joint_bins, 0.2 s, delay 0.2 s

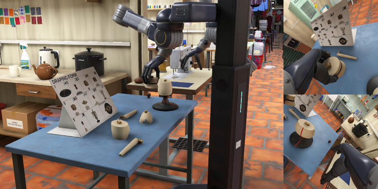R joints 107 48 -70 123 78 -93 -25, 330 -333 221, 0 1 -100, 86 50 0, 96, tips 15 -12 123, 21 106 124, 4 106 125, -13 106 122, -28 105 102. L joints -3 107 -113 112 -83 100 -2, 315 72 199, 0 1 -100, -37 -93 -1, 52, tips 15 -12 124, 21 -79 125, 4 -79 126, -13 -75 121, -28 -74 109. Torso joints 550. Base. Camera -770 1260 520, 68 -70 -24, -72 -69 -1

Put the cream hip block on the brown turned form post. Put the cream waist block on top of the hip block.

128 128 128 128 128 128 128 255 128 128 128 128 128 128 128 128 128 128 128 128 128 128 128 108 128 129 104 119 130 95 99 128 128 128 128 128 128 128 128 128 128 128 128 128 128 128 128 128 128 128
